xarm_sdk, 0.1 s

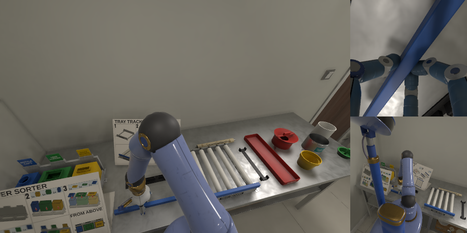R 355 215 46, 0 1 -100, 100 0 0, 10, tips 0 -19 145, 6 8 142, -6 8 141. Base. Camera 24 131 827, 77 -18 -61, -23 -97 0
arm.set_servo_cartesian([354.5, 215.0, 46.1, -180.0, -0.3, 90.2])
arm.set_gripper_position(61)
arm.move_thumb(0.0, -19.5, 144.9)
arm.move_index(5.9, 7.9, 141.5)
arm.move_middle(-6.0, 7.9, 141.2)
base.move(0.0, 0.0, 0.0)

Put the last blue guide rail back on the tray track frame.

arm.set_servo_cartesian([354.7, 215.2, 46.2, -180.0, -0.3, 90.2])
arm.set_gripper_position(0)
arm.move_thumb(0.0, 3.4, 132.7)
arm.move_index(-5.0, -9.1, 130.5)
arm.move_middle(4.0, -9.1, 130.2)
base.move(0.0, -0.1, 0.0)
